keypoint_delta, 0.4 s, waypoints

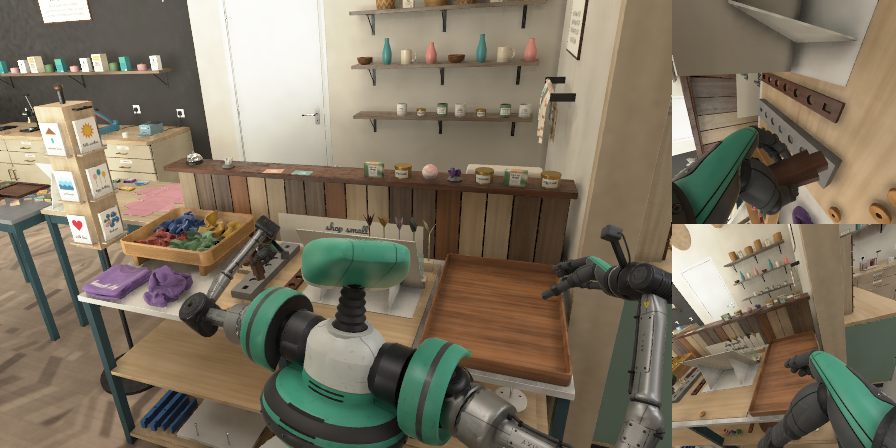R 434 525 849, -67 58 46, 57 0 82, 96, tips 15 -12 123, 21 106 124, 4 106 125, -13 107 122, -28 104 102. L -314 758 1441, -66 74 15, -48 -25 -84, 33, tips 14 -22 124, 23 -70 125, 5 -71 124, -10 -43 56, -22 -42 50. Base. Camera 924, -2 40 92, 100 5 0

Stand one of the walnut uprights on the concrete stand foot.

R500500500t500500500i500500500m500500500r500500500 L448543554479468505451457487t505459483i498523493m500518493r500500500l500500500
